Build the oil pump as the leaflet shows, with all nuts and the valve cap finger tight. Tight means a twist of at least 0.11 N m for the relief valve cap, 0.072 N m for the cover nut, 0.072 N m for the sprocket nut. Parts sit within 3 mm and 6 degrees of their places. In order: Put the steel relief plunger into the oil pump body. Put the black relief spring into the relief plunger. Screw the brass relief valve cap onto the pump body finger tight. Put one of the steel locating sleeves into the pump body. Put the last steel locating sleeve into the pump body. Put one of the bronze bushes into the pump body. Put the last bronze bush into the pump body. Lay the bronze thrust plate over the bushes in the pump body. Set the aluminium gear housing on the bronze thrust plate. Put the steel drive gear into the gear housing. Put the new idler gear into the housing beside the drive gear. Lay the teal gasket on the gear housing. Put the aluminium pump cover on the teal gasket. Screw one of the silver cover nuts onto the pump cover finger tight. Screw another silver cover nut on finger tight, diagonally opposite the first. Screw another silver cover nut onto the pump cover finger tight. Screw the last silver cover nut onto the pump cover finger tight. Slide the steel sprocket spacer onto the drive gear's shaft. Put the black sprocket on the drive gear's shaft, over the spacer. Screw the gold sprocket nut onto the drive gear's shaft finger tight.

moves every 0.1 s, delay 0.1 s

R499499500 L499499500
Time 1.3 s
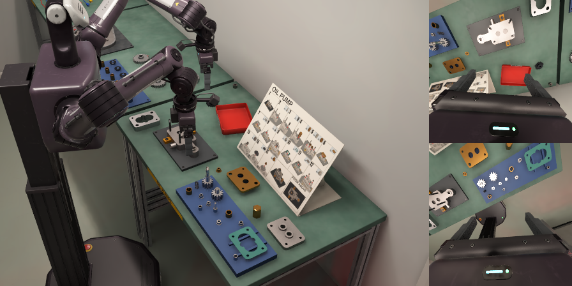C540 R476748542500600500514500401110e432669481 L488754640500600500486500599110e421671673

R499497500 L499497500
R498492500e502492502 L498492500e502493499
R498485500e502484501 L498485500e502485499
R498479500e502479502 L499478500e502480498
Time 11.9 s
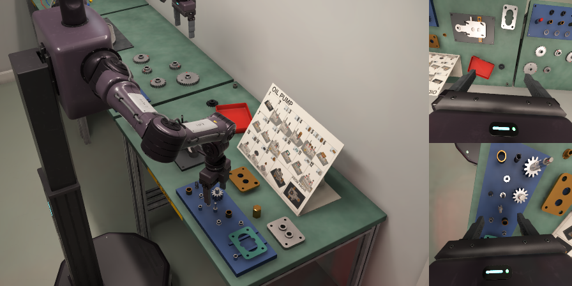C540 R498802535500600500560500580060e466696480 L468725683500600500451500587110e393642691

R498507501500500499468
R499502500
hold
hold
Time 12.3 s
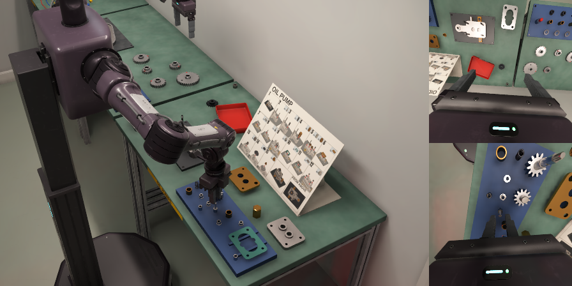C540 R498806535500600500560500580020e467697480 L468725683500600500451500587110e393642691

hold
R499502500
R499507500500500501500
R499513500
R499516500
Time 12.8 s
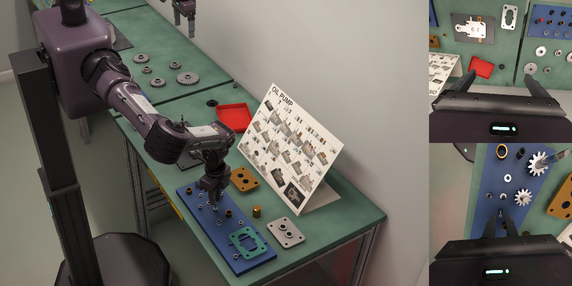C540 R498808535500600500560500580020e468698481 L468725683500600500451500587110e393642691

R498514500
R498509500
R498504500
hold
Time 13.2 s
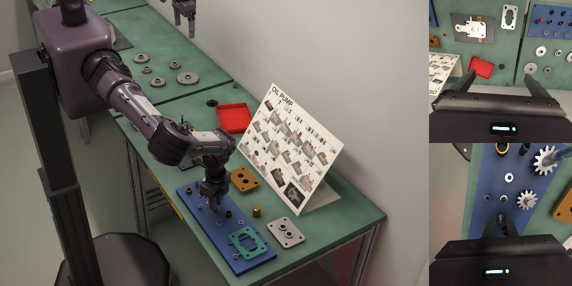C540 R498814535499600500560501580020e469700482 L468725683500600500451500587110e393642691

hold
R499499500500500499479
hold
hold
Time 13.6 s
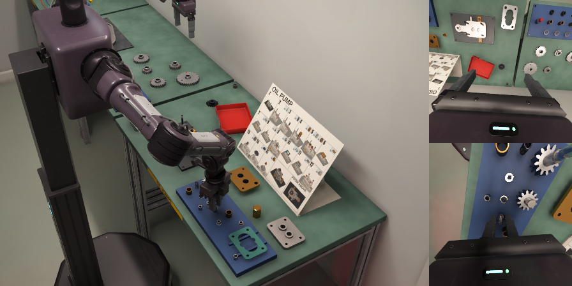C540 R498814535500600500560500580020e469700482 L468725683500600500451500587110e393642691

hold
hold
hold
hold
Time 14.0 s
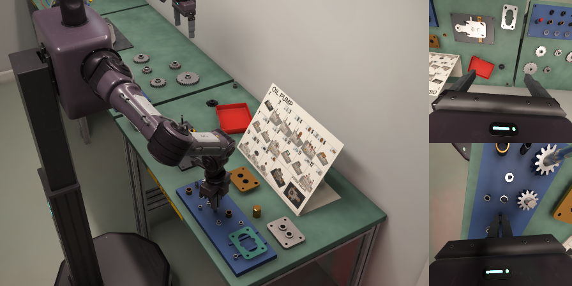C540 R498814535500600500560500580005e469700482 L468725683500600500451500587110e393642691

hold
R499493501
R498487503
R496479509
R493473516
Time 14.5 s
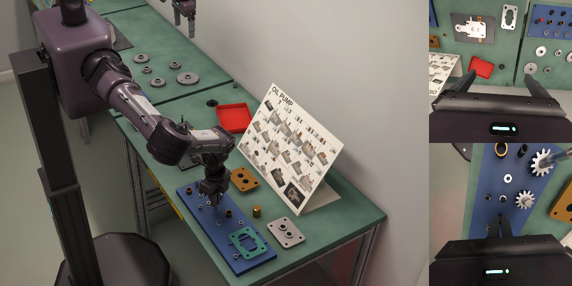C540 R497809537500600500560500580005e468699481 L468725683500600500451500587110e393642691

R491469527
R489468535
R488469540
R487472544
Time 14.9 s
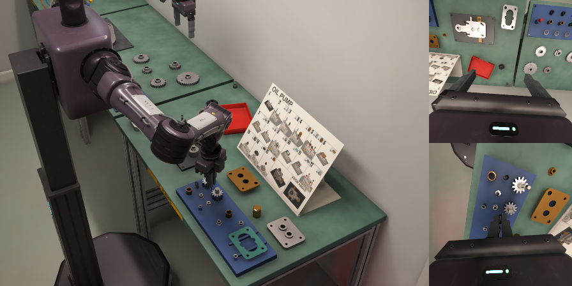C540 R493795551500600500560500580005e472701485 L468725683500600500451500587110e393642691

R486479546500500501500e529512532
R485486547e532507538
R485495549e533503545
R484503550e532499551
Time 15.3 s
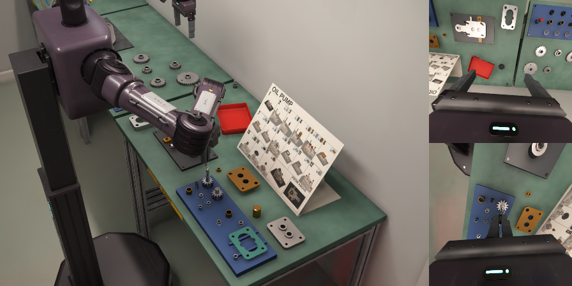C540 R487789572500600500560500580005e486704501 L468724683500600500451500587110e393642691

R484509550e529495556
R484512550e524494559
R485514550e519490562
R485515548e512494559
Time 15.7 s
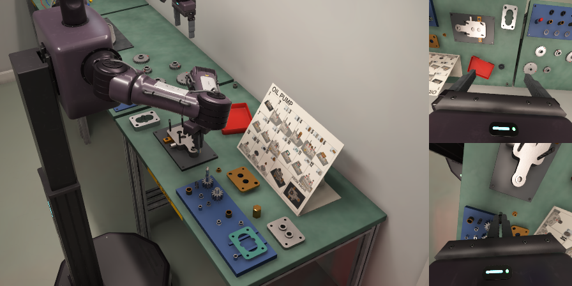C540 R482794592500600500560501580005e495702520 L468725683500600500451500587110e393642691

R486515543e504505552
R488516536e499512542
R491516525e497513529
R494514515e497509519
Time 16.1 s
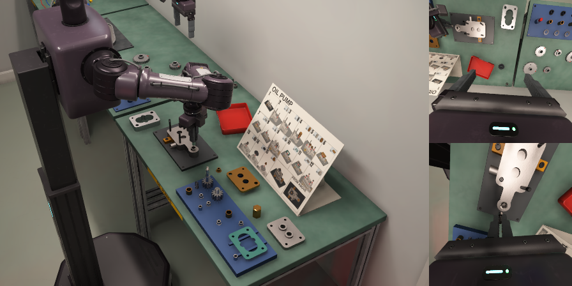C540 R477801610499600499560501580005e497703544 L468725684500600500451500587110e393642691

R497510507
R499506501
hold
hold
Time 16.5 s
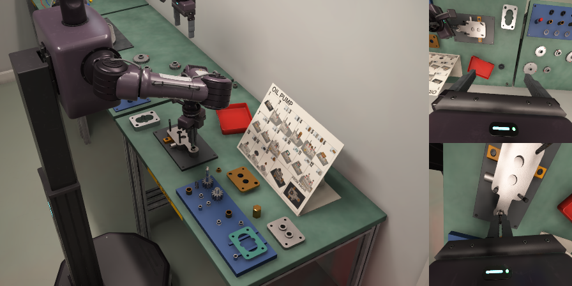C540 R476805613500600500560500580005e497706549 L468725684500600500451500587110e393642691

hold
R499499500
hold
hold
hold
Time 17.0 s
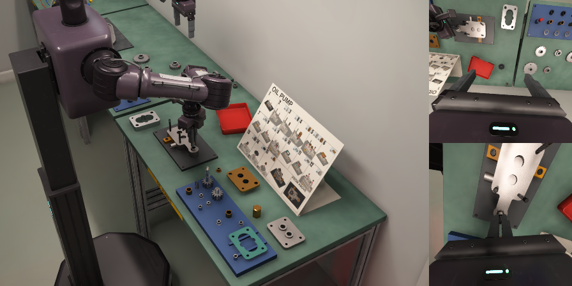C540 R476805613500600500560500580005e497706549 L468725684500600500451500587110e393642691

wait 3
R500499498
R502499497
R502501497
R500503498500500499500
R499504499
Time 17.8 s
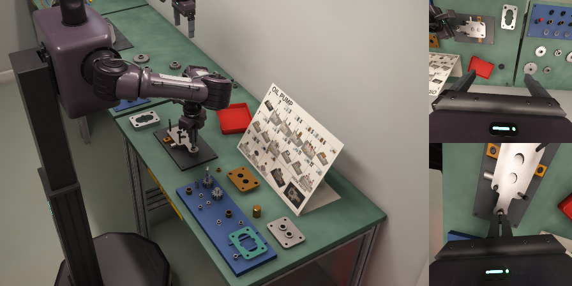C540 R477806612500600500560500580005e497706548 L468725684500600500451500587110e393642691

R499505499
R499505499
R499505499
R500506499
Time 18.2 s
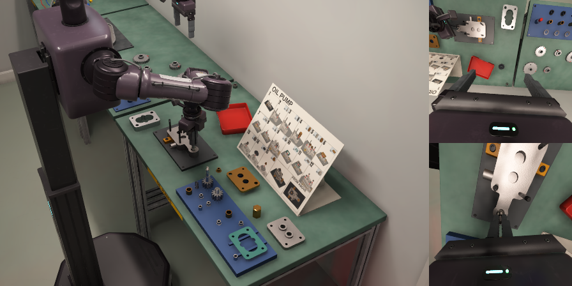C540 R477808612500600500560500580005e496707548 L468725684500600500451500587110e393642691

R500505499
R500505499
R500505499
R499505499
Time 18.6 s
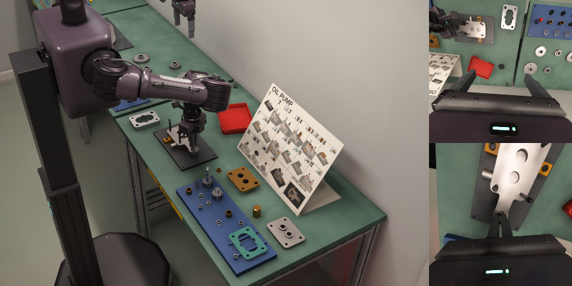C540 R477811612500600500560500580005e496709549 L468725684500600500451500587110e393642691

R499504499
R500502499
hold
hold
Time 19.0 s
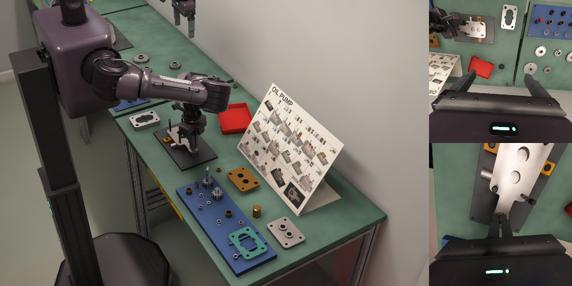C540 R477812612500600500560500580005e496710549 L468725684500600500451500587110e393642691

R500500499500500500510
hold
hold
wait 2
R498500499
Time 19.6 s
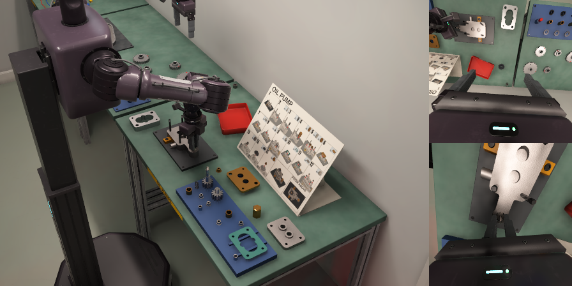C540 R477812612500600500560500580015e496710549 L468725684500600500451500587110e393642691

R498498499
R499492499
R499485499500499500500
R499478495500497500500
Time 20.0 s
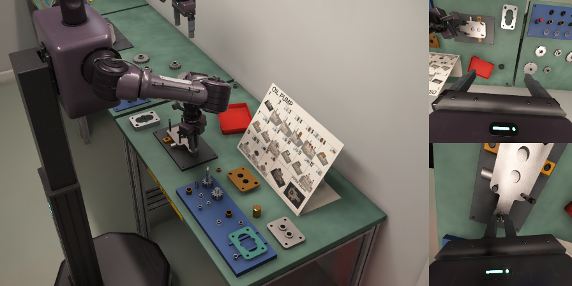C540 R477811612500600500560500580015e496709549 L468725684500600500451500587110e393642691

R501474488500495500503
R502477476500490500500
R502483465500485500507
R503494455500480500500
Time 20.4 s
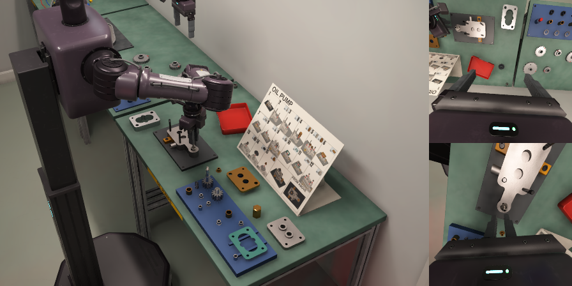C540 R477800605500600500550500587016e498702537 L468725684500600500451500587110e393642691

R504503448500477500503e495491453
R505506445500476500500e491489451
R505507446500476500500
R504509450500477500500
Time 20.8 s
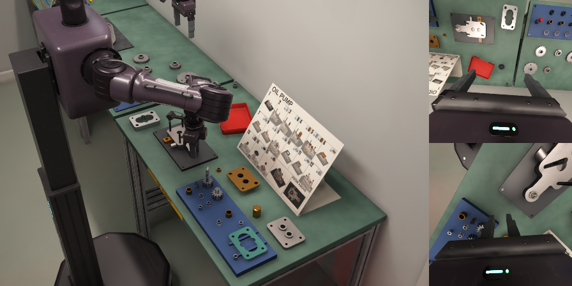C540 R480801582500600500517500599025e493698515 L468725683500600500451500587110e393642691

R502511456500480500500
R502512467500485500500
R501512479500490500500
R501510490
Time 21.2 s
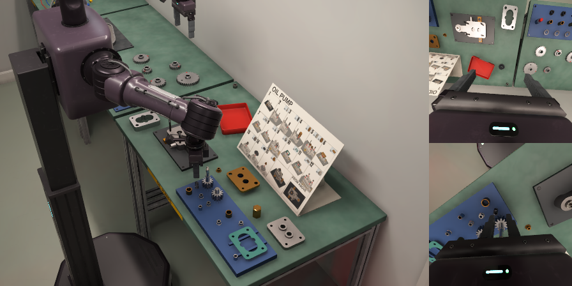C540 R481806566500600500492500600025e487698502 L468724683500600500451500587110e393642691

R500506497499499500500
R499503500
hold
hold
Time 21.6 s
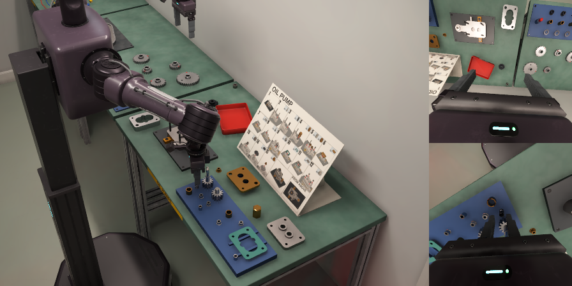C540 R482809563500600500488500599025e486699501 L468725683500600500451500587110e393642691

hold
R498502501
R498506502501500499500
R498512502
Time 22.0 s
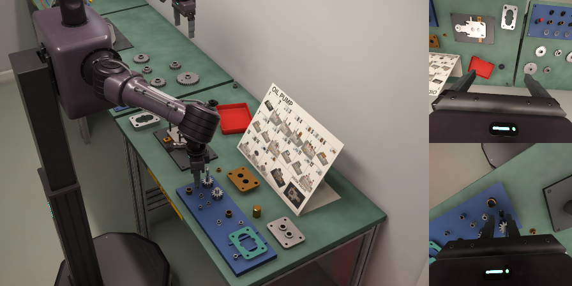C540 R481810563500600500488500599025e487699502 L468724683500600500451500587110e393642691

R499516502
R499514501
R498509500
R498504500
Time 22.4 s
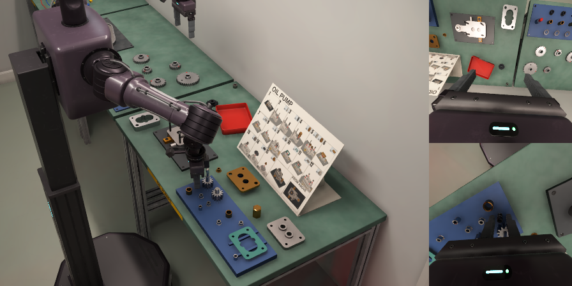C540 R481816564501600500488500599025e488702504 L468725683500600500451500587110e393642691

R499501500
hold
R499499500500499500475
hold
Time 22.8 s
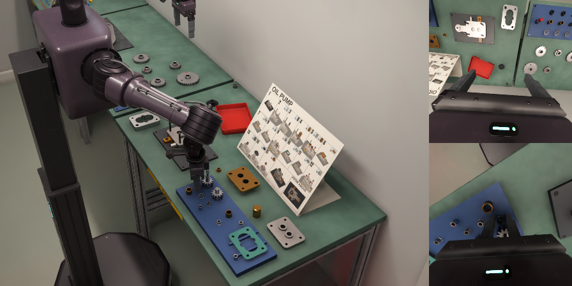C540 R481817564501600501488499599025e488702504 L468725683500600500451500587110e393642691

hold
hold
hold
hold
